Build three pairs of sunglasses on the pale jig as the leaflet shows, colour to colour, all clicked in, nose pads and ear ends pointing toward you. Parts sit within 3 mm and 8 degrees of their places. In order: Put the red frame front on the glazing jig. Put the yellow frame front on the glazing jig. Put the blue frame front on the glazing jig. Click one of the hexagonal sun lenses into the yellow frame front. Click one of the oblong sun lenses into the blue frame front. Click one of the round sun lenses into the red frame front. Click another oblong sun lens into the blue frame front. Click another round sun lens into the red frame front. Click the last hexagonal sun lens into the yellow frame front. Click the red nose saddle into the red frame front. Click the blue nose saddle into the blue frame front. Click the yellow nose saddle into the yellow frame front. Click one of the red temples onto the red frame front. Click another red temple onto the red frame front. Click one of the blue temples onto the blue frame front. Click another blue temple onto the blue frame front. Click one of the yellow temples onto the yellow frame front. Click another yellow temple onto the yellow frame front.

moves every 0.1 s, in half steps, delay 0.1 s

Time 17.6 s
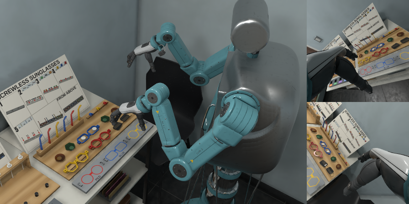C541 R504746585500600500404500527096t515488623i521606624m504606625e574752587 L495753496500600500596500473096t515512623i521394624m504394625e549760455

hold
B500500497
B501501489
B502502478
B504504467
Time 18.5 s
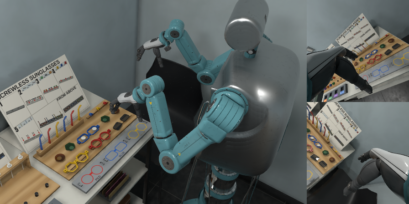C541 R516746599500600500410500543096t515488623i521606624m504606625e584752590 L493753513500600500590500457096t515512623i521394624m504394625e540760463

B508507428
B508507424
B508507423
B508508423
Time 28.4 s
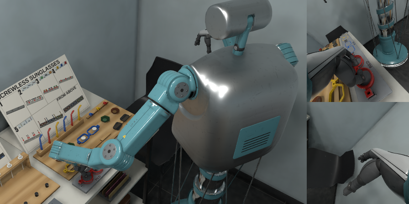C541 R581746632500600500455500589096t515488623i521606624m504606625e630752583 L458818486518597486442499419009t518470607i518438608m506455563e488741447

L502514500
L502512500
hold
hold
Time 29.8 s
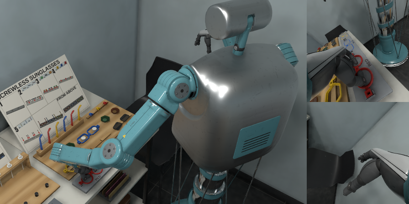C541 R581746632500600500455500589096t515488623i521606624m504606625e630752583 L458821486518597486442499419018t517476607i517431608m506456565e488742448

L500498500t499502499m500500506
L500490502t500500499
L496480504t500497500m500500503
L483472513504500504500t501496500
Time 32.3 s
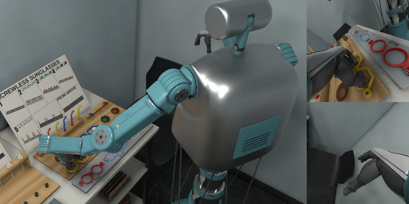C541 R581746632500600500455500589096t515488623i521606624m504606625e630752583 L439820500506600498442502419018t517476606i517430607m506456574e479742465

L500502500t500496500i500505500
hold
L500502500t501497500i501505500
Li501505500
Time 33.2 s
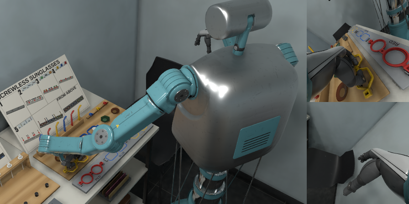C541 R581746632500600500455500589096t515488623i521606624m504606625e630752583 L439820500506600498442502419011t518473606i518436608m506456573e478742465

L498478500t501489496i502512495m500500497
L498470500m500500497
L500468500m500500497
L500480500i502512494m500500497
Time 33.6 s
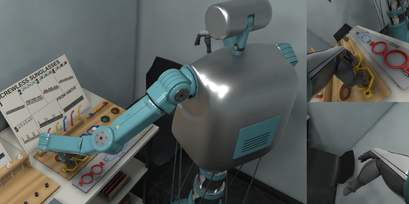C541 R581746632500600500455500589096t515488623i521606624m504606625e630752583 L439816500506600498442502419011t518472607i518436608m506456569e479741462

hold
Lm500500497
hold
L504500502t500489494m500500497
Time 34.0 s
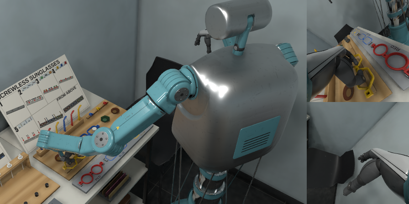C541 R581746632500600500455500589096t515488623i521606624m504606625e630752583 L439813500506600498442502419011t518472607i518437608m506456566e479740460

L517500515
L536500530
L557502547498500500500
L572502560
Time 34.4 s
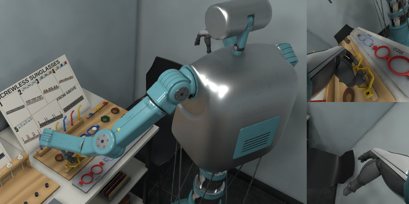C541 R581746632500600500455500589096t515488623i521606624m504606625e630752583 L442813504506600498442502419010t518472607i518437608m506456563e481742458

L580502569
L581502571500500498500
L580502569498500498500
L582502569
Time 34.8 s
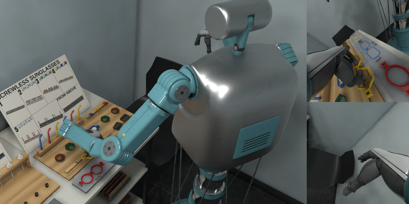C541 R581746632500600500455500589096t515488623i521606624m504606625e630752583 L459814517506600496442501419010t518472607i518437609m506456563e488747456

L582502569
L580502569500500500500
L580500569498500500500
L580500569
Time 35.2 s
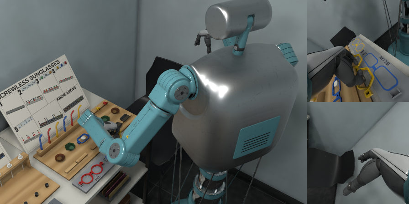C541 R581746632500600500455500589096t515488623i521606624m504606625e630752583 L476814532506600495442500419010t518472607i518437609m506456563e493752459

L582502569500500498500
L580502567498500498500
L574502564
L564504556
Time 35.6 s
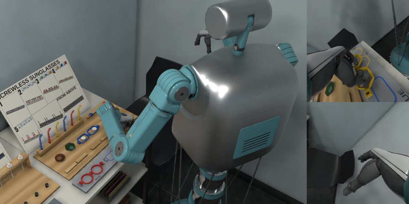C541 R581746632500600500455500589096t515488623i521606624m504606625e630752583 L491814545507600494442499419010t518472607i518437609m506456563e498757467

L544514537
L523520519
L508514505
hold
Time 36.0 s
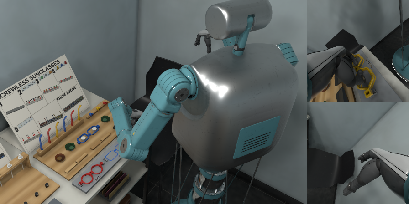C541 R581746632500600500455500589096t515488623i521606624m504606625e630752583 L503817555507599493442498419010t518472607i518436609m506456563e502760473

hold
L500500500
hold
L500502500502498500500
L498504500504498502500
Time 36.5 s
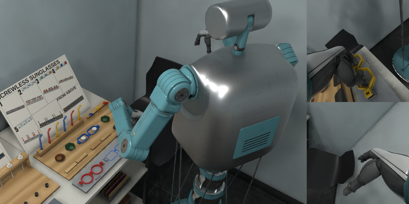C541 R581746632500600500455500589096t515488623i521606624m504606625e630752583 L504818555507600493442499419010t518472607i518436609m506456563e502761473

L500508500
L500510500
L500512500
L500510500
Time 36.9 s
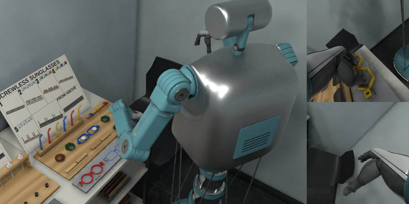C541 R581746632500600500455500589096t515488623i521606624m504606625e630752583 L503820555506600495443499418010t518472607i518436609m506456563e503761473

L500506500
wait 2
Lt500494497i501506497m500499500
Lt501500500i500501500m500500501
Lt500501500i500499500m500501500
Lt500502500i500498500m500501500
Lt500503500i500497500
Lt499505500i499494500m500500503
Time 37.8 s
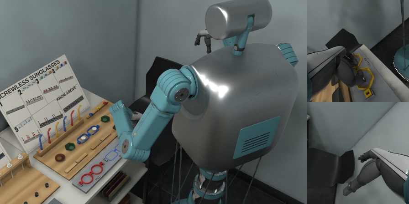C541 R581746632500600500455500589096t515488623i521606624m504606625e630752583 L503821555506600495443500418012t518473607i518436608m506457563e503761473

Lm500500506
Lt499502499i499496499m500501507
Lt500499499i500498499m500500506
Lm500499505
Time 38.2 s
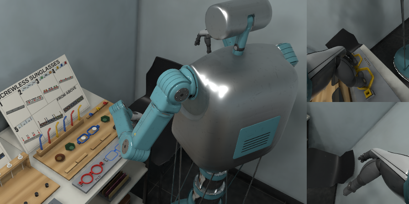C541 R581746632500600500455500589096t515488623i521606624m504606625e630752583 L503821555506600495443500418019t517477607i517430608m506457569e503761473

L500494500i500501500
L498480500i500501500
L488474499500490500500m500500501e503500490
L474476498500476502500
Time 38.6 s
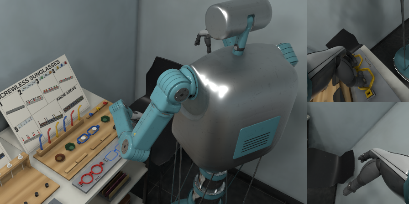C541 R581746632500600500455500589096t515488623i521606624m504606625e630752583 L503819555506600495443499418018t517476606i517430608m506456574e503761473

L464482496500466502500
L458488497500462502500
L456494495498462502500
L456496495500462502500
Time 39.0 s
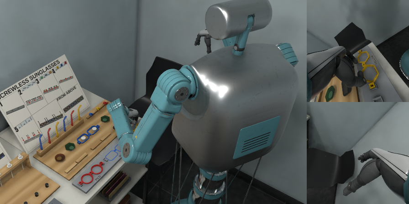C541 R581746632500600500455500589096t515488623i521606624m504606625e630752583 L496815555506600496462499408018t517476606i517430607m506456574e504761469

L456496495500462502500
L456496495500462504500
L456496495498462504500
L456496495498464504500
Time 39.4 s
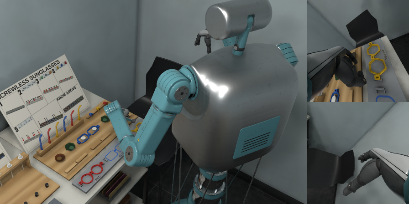C541 R581746632500600500455500589096t515488623i521606624m504606625e630752583 L487814554506600498489498401018t517476606i517430607m506456574e507761466

L456496495500464502500
L456496495500462502500
L456496497500462504500e527510514
L456496497498462504500
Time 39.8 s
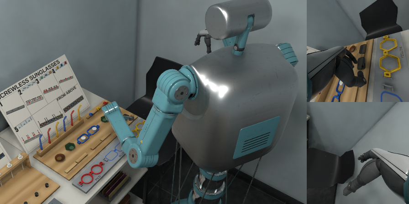C541 R581746632500600500455500589096t515488623i521606624m504606625e630752583 L477813553505600499517498401018t517476606i517430607m506456574e511763467

L456498495498462502500
L456496495500464502500
L456496495500464504500
L456496497498462504500
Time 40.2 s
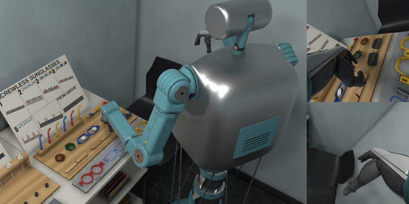C541 R581746632500600500455500589096t515488623i521606624m504606625e630752583 L469812552504600499540498409018t517476606i517430607m506456574e515764470

L458496497498462504500
L456496497498462504500e499502520
L456498495498462502500e487498513
L454496495500462502500e483498513
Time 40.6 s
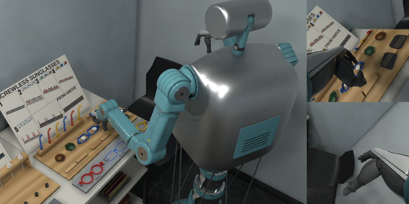C541 R581746632500600500455500589096t515488623i521606624m504606625e630752583 L458811551502600500567499425018t517476606i517430607m506456574e517766476

L462500496500468502500e489498515
L470508498500478504500e495500516
L480510499498486502500
hold
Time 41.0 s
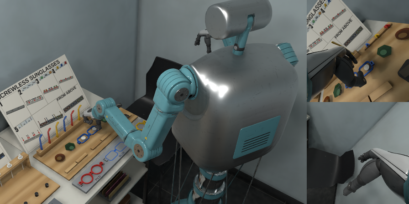C541 R581746632500600500455500589096t515488623i521606624m504606625e630752583 L449812550500600500582500443018t517476606i517430607m506456574e514765479

hold
hold
L500516498t500503500i500497500
L500530498t498508501i499492500
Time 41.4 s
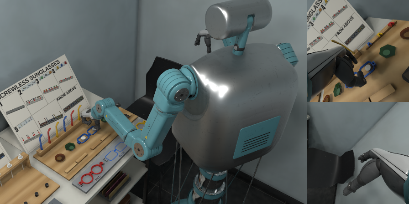C541 R581746632500600500455500589096t515488623i521606624m504606625e630752583 L448812550500600499584499445018t517476606i517430607m506456574e514765480

L500536500502502500500
L500534500t499505500
L500528498
L500518500
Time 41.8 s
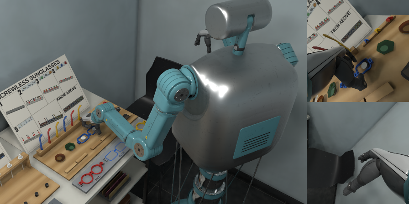C541 R581746632500600500455500589096t515488623i521606624m504606625e630752583 L448819550500600500583500444029t515483607i516423608m506456574e515765480

L500508500
hold
hold
L500502500t501495499i501505500
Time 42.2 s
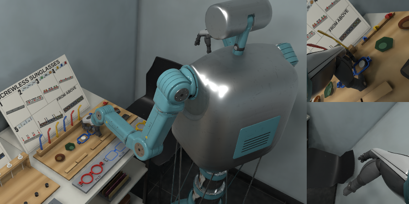C541 R581746632500600500455500589096t515488623i521606624m504606625e630752583 L448821550500600500583500444029t516484607i516422607m506456574e515765481

L498504500
Lt501495500i501505500
Li500505500
Lt500502500i499500500
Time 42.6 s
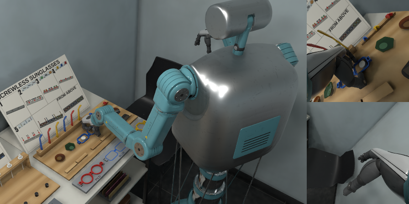C541 R581746632500600500455500589096t515488623i521606624m504606625e630752583 L448822550500600500583500444023t517479606i517426607m506456574e515765481

Lt500499499i500503499m500500499
Lt500495498i501506498m500500497
L502500500t500491498i501509497
L502490500i501508498m500500497
L500478500t500491498i501509498m500500497
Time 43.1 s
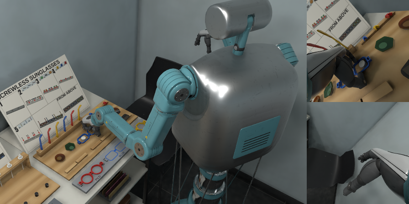C541 R581746632500600500455500589096t515488623i521606624m504606625e630752583 L448822550500600500583500444022t516479606i517427607m506456572e515765481

L498470500t501490498m500500497
L498468500i501509497m500500497
L500478500m500500497
hold
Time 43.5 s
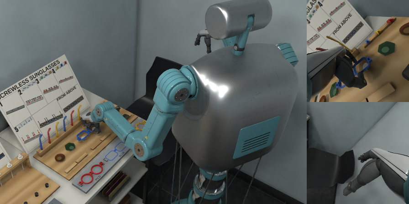C541 R581746632500600500455500589096t515488623i521606624m504606625e630752583 L448816550500600500583500444022t516479607i517428607m506456568e514765480

Lm500500497
hold
L500500500500502500500
L506500494500516500500m500499498
L509500487498530500500
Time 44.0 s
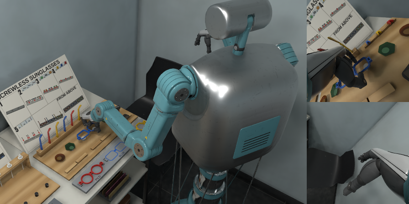C541 R581746632500600500455500589096t515488623i521606624m504606625e630752583 L448815550500600500583500444022t517479607i517428607m506456564e514765480

L511500485498536498500
L511500485500538498500
L513500487500540498500
L513500485500538498500
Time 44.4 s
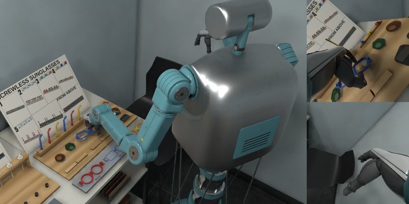C541 R581746632500600500455500589096t515488623i521606624m504606625e630752583 L450815547500600499567499425022t517479607i517428607m506455563e509763471

L511498485500538498500
L511498485500538498500
L511500485500538498500
L513500485500538498500
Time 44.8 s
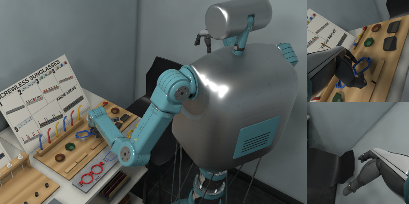C541 R581746632500600500455500589096t515488623i521606624m504606625e630752583 L453815544501600498543498410022t517479607i517428607m506455563e501758463

L511500485500538500500
L511500485500538498500
L511500485500538498500
L513500487500538498500
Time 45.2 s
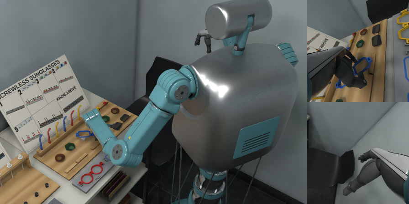C541 R581746632500600500455500589096t515488623i521606624m504606625e630752583 L456815541500600497516497401022t517479607i517428607m506455563e494752459

L513500487498538498500
L511498487498538498500
L511498485500538500500
L513500485500538500500
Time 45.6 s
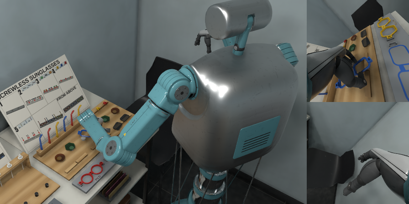C541 R581746632500600500455500589096t515488623i521606624m504606625e630752583 L458815538500600496488496401022t517479607i517428607m506455563e489748458

L513500485498538498500
L511500487498538498500
L511500485500538498500
L513500485500538498500
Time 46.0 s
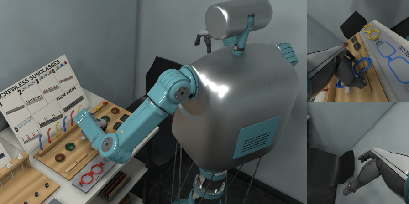C541 R581746632500600500455500589096t515488623i521606624m504606625e630752583 L461815535500600496460496408022t517479607i517428607m506455563e486746459

L513498485498538498500
L513498485498538500500
L511500487500538500500
L513500487500538498500
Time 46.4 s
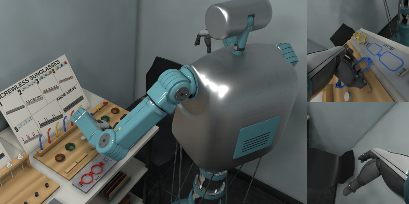C541 R581746632500600500455500589096t515488623i521606624m504606625e630752583 L464815532499600495436496423022t517479607i517428607m506455563e483744461

L513500485498538498500
L511500485498538498500
L511500487498538500500
L513500485498538500500
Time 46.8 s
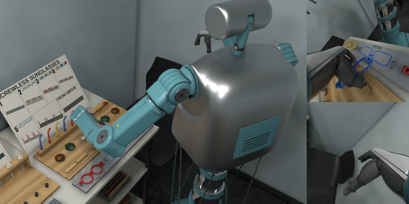C541 R581746632500600500455500589096t515488623i521606624m504606625e630752583 L466815529498600495417496444022t517479607i517428607m506455563e481744464

L513498485498538498500
L511498485500538498500
L513500485500538498500
L513500487498538500500
